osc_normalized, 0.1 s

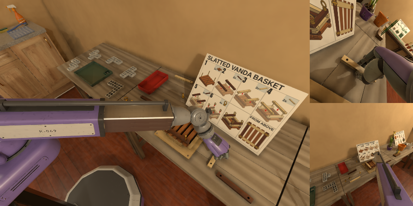R 486 -603 795, 0 0 -100, -15 -99 0, 16, tips 15 32 121, 24 62 123, 7 63 123, -8 30 72, -18 31 64. Base. Camera 129 -619 1485, 51 45 -73, 53 -83 -14

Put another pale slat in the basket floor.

[-0.004, -0.001, 0.028, 0.000, 0.000, 0.000, 0.74, 0.000, 0.000, 0.000, 0.000, 0.000, 0.000, 0.000, 0.000, 0.000, 0.000, 0.000, 0.000, 0.000, 0.000, 0.000, 0.000, 0.000, 0.000]
